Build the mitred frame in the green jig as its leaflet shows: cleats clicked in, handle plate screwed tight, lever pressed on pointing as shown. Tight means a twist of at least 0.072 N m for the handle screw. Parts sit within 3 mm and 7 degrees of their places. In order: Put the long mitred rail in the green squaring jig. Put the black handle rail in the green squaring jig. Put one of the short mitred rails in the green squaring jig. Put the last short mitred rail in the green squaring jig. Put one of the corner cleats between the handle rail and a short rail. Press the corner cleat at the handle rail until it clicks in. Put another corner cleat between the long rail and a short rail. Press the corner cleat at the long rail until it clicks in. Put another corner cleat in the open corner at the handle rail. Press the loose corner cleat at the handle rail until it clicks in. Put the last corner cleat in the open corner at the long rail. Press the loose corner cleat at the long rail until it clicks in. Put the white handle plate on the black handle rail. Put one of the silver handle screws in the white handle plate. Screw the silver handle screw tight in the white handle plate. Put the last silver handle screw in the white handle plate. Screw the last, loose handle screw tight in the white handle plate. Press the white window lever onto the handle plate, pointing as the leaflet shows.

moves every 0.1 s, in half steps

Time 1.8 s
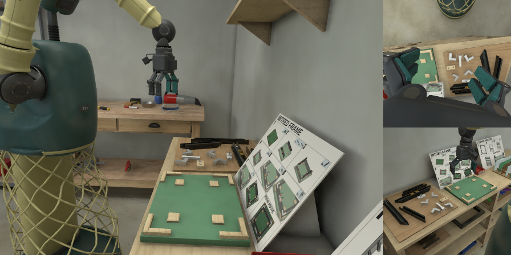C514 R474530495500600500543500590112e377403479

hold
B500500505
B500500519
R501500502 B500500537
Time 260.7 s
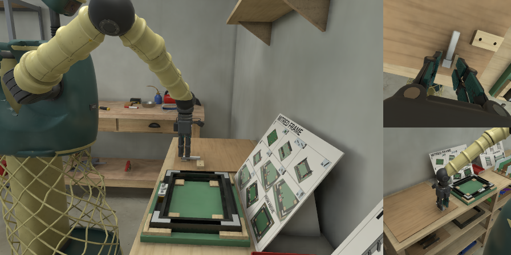C514 R495596513500600500496500400036e448470426

R500512500
R500512500
R500512500
R500510500e506514499
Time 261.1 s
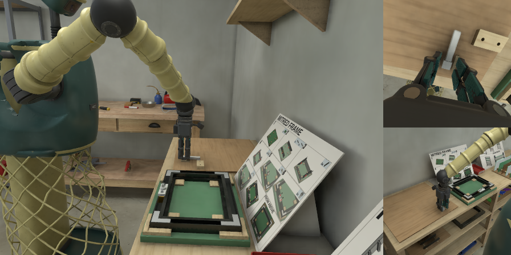C514 R495599513500600500496500400036e449471427

R500508502
hold
R498500500
hold
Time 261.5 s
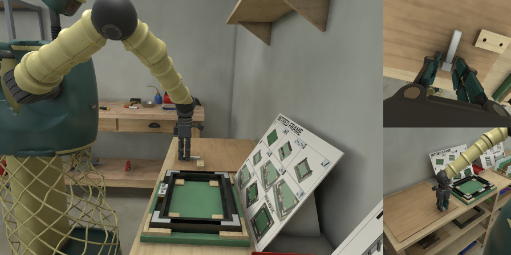C514 R495600513500600500496500400036e449472427

hold
hold
R500500500500500500475
hold
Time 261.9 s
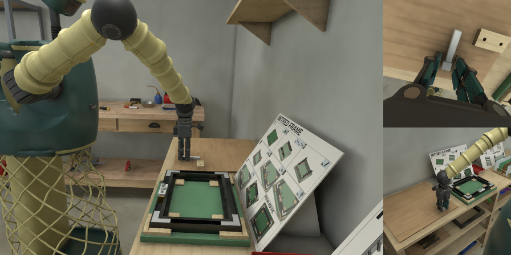C514 R495600513500600500496500400035e449472426

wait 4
R500500502
hold
hold
R500486500
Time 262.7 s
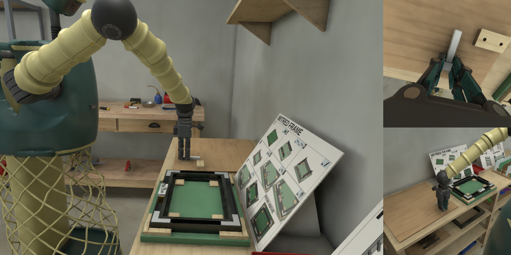C514 R495600513500600500496500400020e449472427

R500470498
R497446484
R493428464500502500500e454468456
R489428437500516500500e441470439
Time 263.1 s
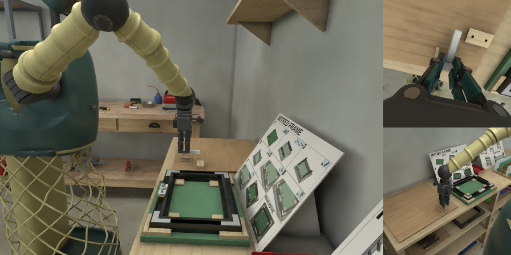C514 R495591510500600500496500400020e443466421

R486446411500534502500e430472432
R485470393500552502500e426478430
R482486381498568502500e424486428
R479494377498576500500e422490430
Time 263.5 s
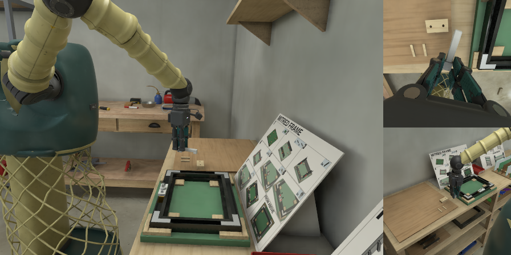C514 R491581486500600500459500409020e426462405

R481496375498576500500e420492435
R482496377498576500500e421496440
R484498377498578500500e421498444
R484498377498578500500e422500450
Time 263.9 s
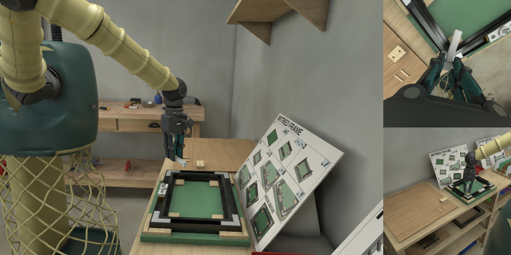C514 R486580459500600501416501447020e408461391

R484496381498574500500e424504454
R485498397498564500500e437506463
R489500413498552502500e451506472
R490504429496536502500e462506479
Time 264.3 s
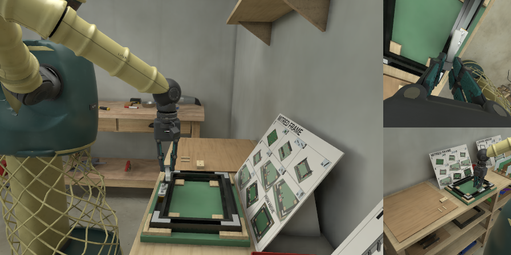C514 R483580436500600501400500492020e393463382

R491508443496524500500
R492510456498512500500
R495510470
R499508486
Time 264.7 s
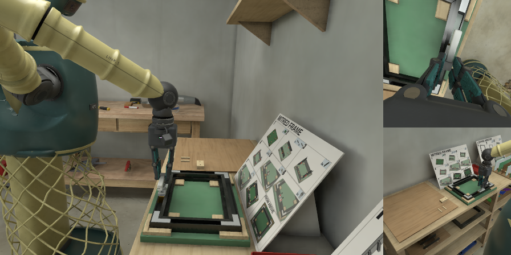C514 R481582426500600500400500503020e387465379

hold
hold
hold
hold
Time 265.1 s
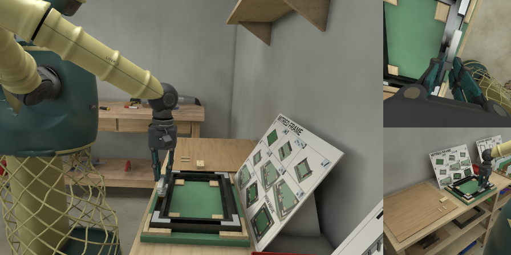C514 R481582425500600500400500503020e388466379

R500500500
R500504502500502500500
R500508502
R500510502
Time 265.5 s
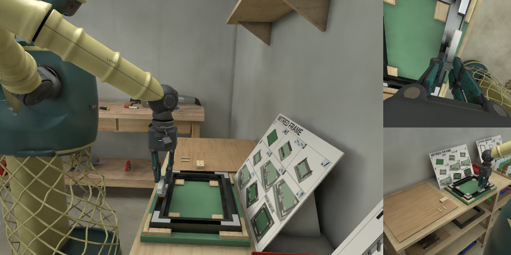C514 R481584426500600500400500504020e388466379

R500510502
R500510502
R500510502
R500510500
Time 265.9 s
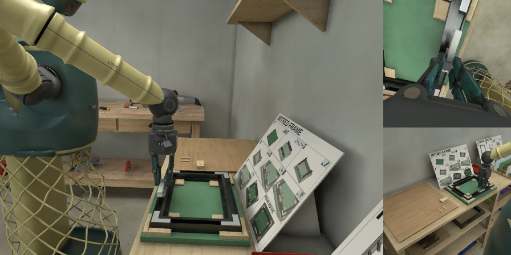C514 R481587426500600500400500504020e390466379

R500508500
R500506502
R500506502
R500508500
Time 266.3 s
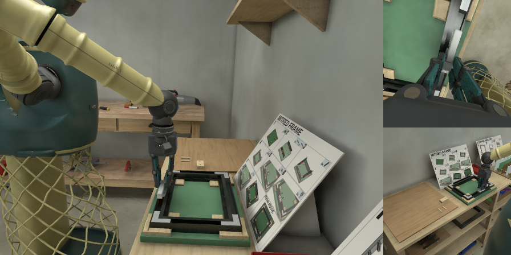C514 R481588426500600500400500504020e390467379

hold
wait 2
R500500500
hold
hold
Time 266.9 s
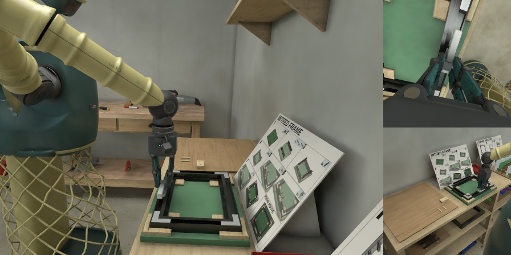C514 R481588426500600500400500504020e390467379

hold
R500500500500500500515
R500500500500500500514
hold
R500500502
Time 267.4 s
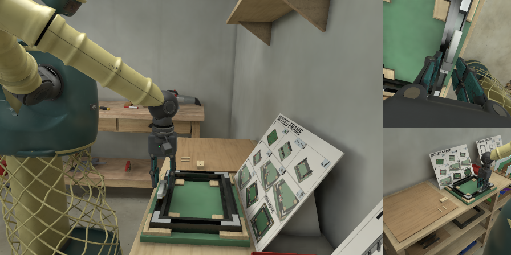C514 R481588425500600500400500504034e390467379

hold
hold
hold
R500488502
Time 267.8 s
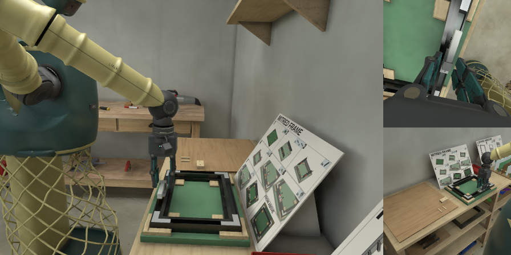C514 R481588425500600500400500504034e390467379

R500476502500500500507
R496456502
R494440501500500500533e467484495
R488426501e459484493
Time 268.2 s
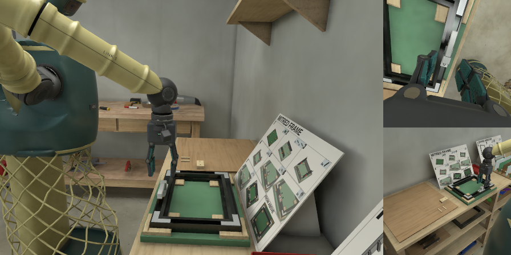C514 R480577425500600500400500504064e385464379

R484420501500500500538e453480496
R482420500e454480498
R482424500500500500521e458482498
R486440501e470486501
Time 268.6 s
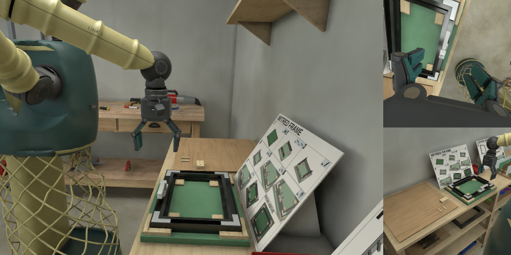C514 R476560425501600500400501504100e375460378

R492460503e482490502
R496482502e496496502
R500494500498500502500e502498502
Re504500502
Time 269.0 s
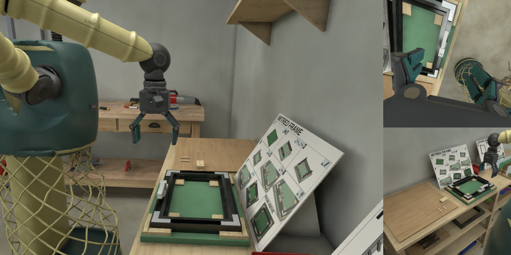C514 R476556425500600500400500504100e372459378

R500500502
hold
hold
hold
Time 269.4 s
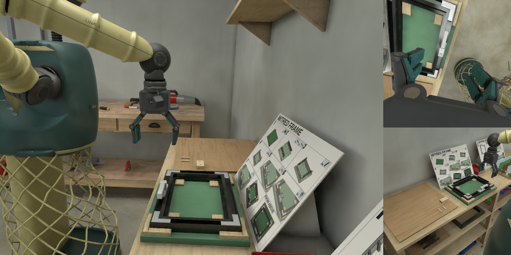C514 R476556425500600500400500504100e373459378

hold
hold
hold
hold
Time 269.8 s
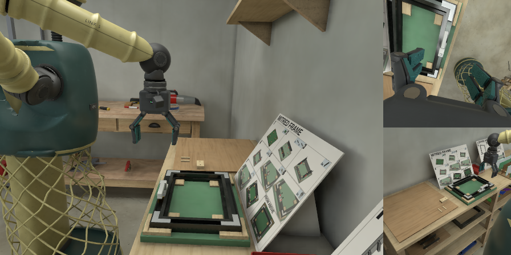C514 R476556425500600500400500504100e373459378

done
